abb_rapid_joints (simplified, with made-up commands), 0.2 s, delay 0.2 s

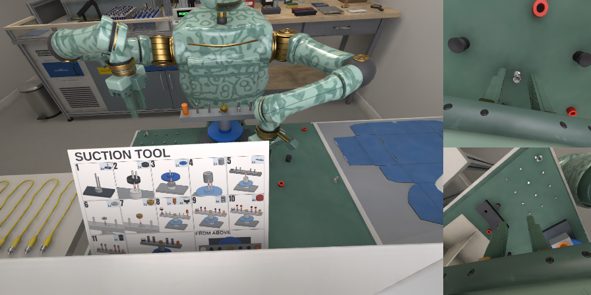R joints 135 63 -95 123 -111 126 128, 420 -272 211, 0 -1 -100, -93 36 -1, 32. L joints 109 33 -99 106 -120 98 -105, 502 119 34, 0 0 -100, 51 -86 1, 38. Torso joints 195. Base. Camera 986 -5 577, -72 -2 -70, 2 100 -5
T_ROB_R: MoveAbsJ [135.2,62.7,-94.8,122.8,-111.3,125.9,128.3], v10, fine, tool0;
T_ROB_R: g_MoveTo 32.3;
T_ROB_L: MoveAbsJ [108.6,32.6,-99.4,106.5,-119.5,97.9,-105.4], v10, fine, tool0;
T_ROB_L: g_MoveTo 37.8;
Set_torso [195.0];
Set_base [0.0,0.0,0.0];

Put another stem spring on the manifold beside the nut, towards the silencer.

T_ROB_L: MoveAbsJ [107.8,32.5,-99.8,106.5,-120.2,97.1,-104.8], v20, fine, tool0;
T_ROB_L: g_MoveTo 28.2;
